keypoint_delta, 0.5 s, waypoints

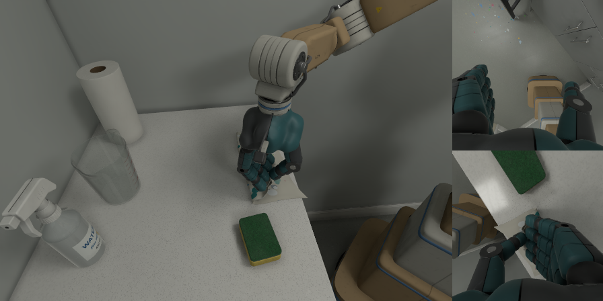R 75 443 383, 1 100 0, -94 1 35, 0, tips 0 -14 180, 43 6 183, 14 6 183, -14 6 183, -43 6 183. L 481 428 -275, 0 100 0, -75 0 66, 156, tips 0 97 180, 43 -93 183, 14 -93 183, -14 -93 183, -43 -93 183. Camera 516, -4 70 72, 100 6 0

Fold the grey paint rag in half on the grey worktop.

R523537491504500499495501501t500513495i500494498m500494498r500494498l500494498 L500500500
